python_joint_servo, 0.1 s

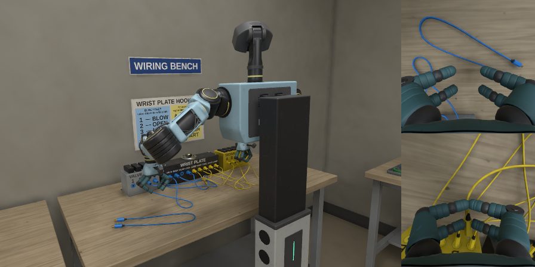R joints 14 37 -25 101 42 -102 -75, 412 -274 74, -9 -1 -100, -21 98 1, 0, tips 19 -5 110, 19 7 110, -19 11 107, -19 -12 107. L joints -53 56 29 132 58 -88 -71, 245 388 114, -8 0 -100, 3 100 0, 34, tips 19 25 110, 19 -25 110, -19 -25 109, -19 25 109. Torso joints 860. Base. Camera -770 821 574, 82 -54 -19, -56 -83 -3
right.servo_j([0.249, 0.654, -0.435, 1.766, 0.734, -1.779, -1.313])
right.gripper.move(0.000)
right.move_thumb(0.019, -0.005, 0.110)
right.move_index(0.019, 0.007, 0.110)
right.move_middle(-0.019, 0.011, 0.107)
right.move_ring(-0.019, -0.012, 0.107)
left.servo_j([-0.924, 0.976, 0.514, 2.303, 1.011, -1.536, -1.243])
left.gripper.move(0.034)
left.move_thumb(0.019, 0.025, 0.110)
left.move_index(0.019, -0.025, 0.110)
left.move_middle(-0.019, -0.025, 0.109)
left.move_ring(-0.019, 0.025, 0.109)
torso.move(0.860)
base.move(0.000, 0.000, 0.000)

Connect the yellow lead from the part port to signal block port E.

right.servo_j([0.231, 0.762, -0.312, 1.626, 0.815, -1.718, -1.394])
right.move_thumb(0.019, 0.005, 0.101)
right.move_index(0.019, -0.008, 0.097)
right.move_middle(-0.019, 0.001, 0.099)
right.move_ring(-0.019, -0.001, 0.099)
left.servo_j([-0.924, 0.977, 0.513, 2.303, 1.010, -1.536, -1.241])
left.gripper.move(0.035)
left.move_thumb(0.019, 0.026, 0.110)
left.move_index(0.019, -0.026, 0.110)
left.move_middle(-0.019, -0.026, 0.110)
left.move_ring(-0.019, 0.026, 0.110)
